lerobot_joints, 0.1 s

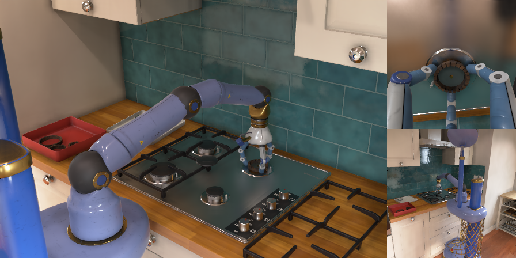R joints 6 67 -3 42 3 71 -59, 697 -81 19, 0 0 -100, 63 77 0, 66, tips 0 -41 146, 36 21 146, -35 20 146. Torso joints 595. Base. Camera -598 -966 882, 67 61 -42, 66 -75 -3
{"j1.pos": 6.4, "j2.pos": 66.7, "j3.pos": -2.7, "j4.pos": 42.1, "j5.pos": 2.7, "j6.pos": 71.1, "j7.pos": -59.1, "grip.pos": 46, "thumb_x.pos": 0.0, "thumb_y.pos": -40.9, "thumb_z.pos": 146.1, "index_x.pos": 35.7, "index_y.pos": 20.7, "index_z.pos": 146.2, "middle_x.pos": -34.9, "middle_y.pos": 19.9, "middle_z.pos": 146.3, "t1.pos": 594.7, "forward.pos": 0.0, "left.pos": 0.0, "turn_left.pos": 0.0}

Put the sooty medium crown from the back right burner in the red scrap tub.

{"j1.pos": 6.3, "j2.pos": 66.7, "j3.pos": -2.7, "j4.pos": 42.1, "j5.pos": 2.7, "j6.pos": 71.1, "j7.pos": -59.0, "grip.pos": 35, "thumb_x.pos": 0.0, "thumb_y.pos": -32.4, "thumb_z.pos": 144.4, "index_x.pos": 24.5, "index_y.pos": 14.2, "index_z.pos": 143.6, "middle_x.pos": -24.9, "middle_y.pos": 13.9, "middle_z.pos": 144.3, "t1.pos": 594.7, "forward.pos": 0.0, "left.pos": -0.1, "turn_left.pos": 0.0}
